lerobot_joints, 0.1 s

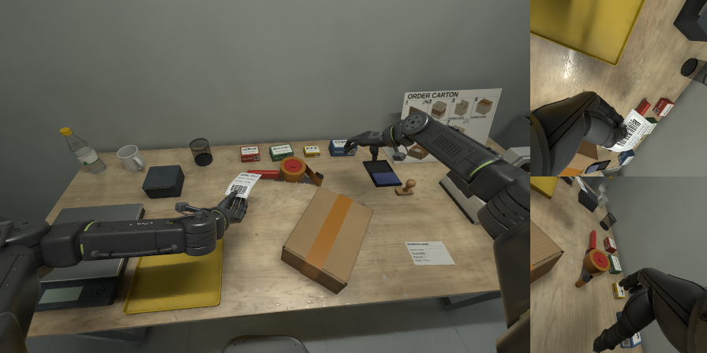R joints 71 46 -77 53 112 -51 -64, 661 -329 1062, 16 -3 -99, 58 81 7, 81, tips 13 -11 103, 17 88 105, 3 90 105, -10 90 102, -24 88 86. L joints 55 47 -92 126 2 -64 -101, 495 84 1065, 94 -33 0, 0 0 100, 0, tips 13 -35 103, 18 -47 107, 5 -44 107, -10 -54 102, -23 -54 93. Torso joints 891. Base. Head 0 49. Camera 132 -4 1558, 66 0 -75, 0 -100 0
{"right_j1.pos": 71.3, "right_j2.pos": 45.5, "right_j3.pos": -77.2, "right_j4.pos": 52.5, "right_j5.pos": 111.6, "right_j6.pos": -50.9, "right_j7.pos": -63.9, "right_grip.pos": 100, "right_thumb_x.pos": 12.9, "right_thumb_y.pos": -10.7, "right_thumb_z.pos": 102.9, "right_index_x.pos": 17.3, "right_index_y.pos": 87.9, "right_index_z.pos": 104.6, "right_middle_x.pos": 3.0, "right_middle_y.pos": 89.9, "right_middle_z.pos": 105.1, "right_ring_x.pos": -10.3, "right_ring_y.pos": 89.7, "right_ring_z.pos": 102.2, "right_little_x.pos": -23.8, "right_little_y.pos": 87.7, "right_little_z.pos": 85.9, "left_j1.pos": 55.4, "left_j2.pos": 46.8, "left_j3.pos": -92.3, "left_j4.pos": 126.0, "left_j5.pos": 2.0, "left_j6.pos": -63.7, "left_j7.pos": -100.7, "left_grip.pos": 0, "left_thumb_x.pos": 12.9, "left_thumb_y.pos": -35.0, "left_thumb_z.pos": 103.0, "left_index_x.pos": 17.9, "left_index_y.pos": -46.8, "left_index_z.pos": 106.8, "left_middle_x.pos": 4.8, "left_middle_y.pos": -44.1, "left_middle_z.pos": 106.7, "left_ring_x.pos": -9.9, "left_ring_y.pos": -54.5, "left_ring_z.pos": 101.9, "left_little_x.pos": -22.6, "left_little_y.pos": -53.5, "left_little_z.pos": 93.0, "t1.pos": 890.8, "forward.pos": 0.0, "left.pos": 0.0, "turn_left.pos": 0.0, "pan.pos": 0.0, "tilt.pos": 48.6}

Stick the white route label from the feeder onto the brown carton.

{"right_j1.pos": 71.4, "right_j2.pos": 45.6, "right_j3.pos": -77.4, "right_j4.pos": 52.9, "right_j5.pos": 111.4, "right_j6.pos": -50.8, "right_j7.pos": -63.5, "right_grip.pos": 100, "right_thumb_x.pos": 13.2, "right_thumb_y.pos": -10.0, "right_thumb_z.pos": 103.4, "right_index_x.pos": 17.4, "right_index_y.pos": 89.5, "right_index_z.pos": 104.5, "right_middle_x.pos": 3.1, "right_middle_y.pos": 89.8, "right_middle_z.pos": 104.7, "right_ring_x.pos": -10.3, "right_ring_y.pos": 89.9, "right_ring_z.pos": 102.2, "right_little_x.pos": -23.2, "right_little_y.pos": 88.2, "right_little_z.pos": 85.3, "left_j1.pos": 55.4, "left_j2.pos": 47.0, "left_j3.pos": -92.3, "left_j4.pos": 126.0, "left_j5.pos": 2.0, "left_j6.pos": -63.5, "left_j7.pos": -100.7, "left_grip.pos": 0, "left_thumb_x.pos": 12.4, "left_thumb_y.pos": -37.0, "left_thumb_z.pos": 102.6, "left_index_x.pos": 18.0, "left_index_y.pos": -48.2, "left_index_z.pos": 106.5, "left_middle_x.pos": 4.7, "left_middle_y.pos": -42.8, "left_middle_z.pos": 106.0, "left_ring_x.pos": -9.8, "left_ring_y.pos": -54.6, "left_ring_z.pos": 101.9, "left_little_x.pos": -22.5, "left_little_y.pos": -53.6, "left_little_z.pos": 93.0, "t1.pos": 890.9, "forward.pos": -5.3, "left.pos": -44.5, "turn_left.pos": -0.2, "pan.pos": -0.1, "tilt.pos": 48.6}
